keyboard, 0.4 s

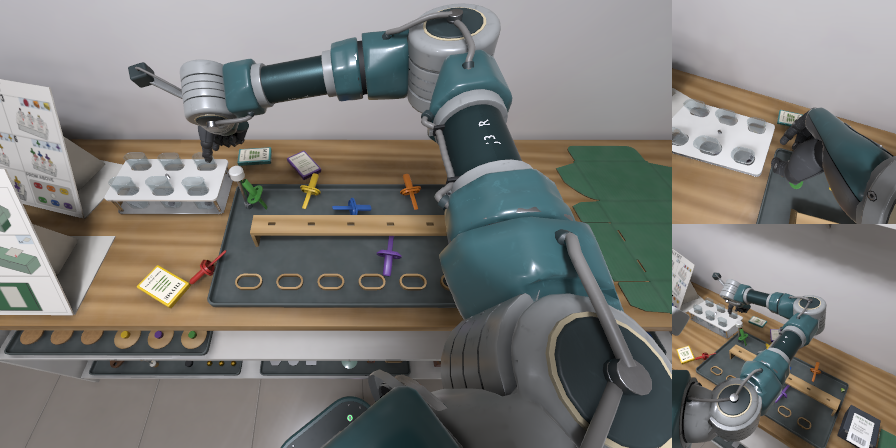R -259 420 486, -40 92 -5, 11 10 99, 13, tips 16 27 124, 15 66 125, 7 43 74, -10 40 66, -22 39 59. Base. Head -34 54. Camera 1482, 0 82 58, 100 0 0

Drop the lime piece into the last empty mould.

> d85 w1 e2 l4
